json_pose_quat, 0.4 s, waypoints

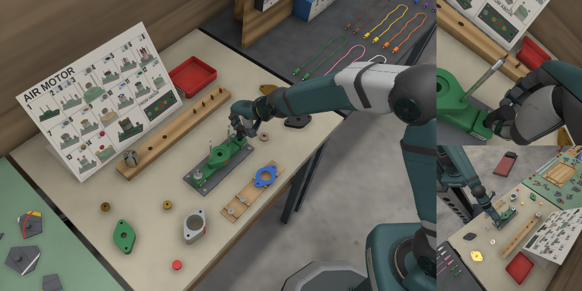R 423 -437 87, 1 1 -100, 60 -80 0, 18, tips 15 30 124, 21 64 125, 4 63 125. Base. Camera 514 238 964, -2 -58 -82, -100 3 0
{"arm": {"position": [0.423, -0.437, 0.087], "rotation": [0.001, -0.948, -0.317, -0.008], "gripper": 0.018, "thumb": [0.015, 0.030, 0.124], "index": [0.021, 0.064, 0.125], "middle": [0.004, 0.063, 0.125]}, "base": [0.000, 0.000, 0.000]}

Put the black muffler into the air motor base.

{"arm": {"position": [0.424, -0.438, 0.081], "rotation": [0.002, -0.947, -0.320, -0.007], "gripper": 0.004, "thumb": [0.017, 0.049, 0.118], "index": [0.020, 0.051, 0.121], "middle": [0.004, 0.056, 0.122]}}
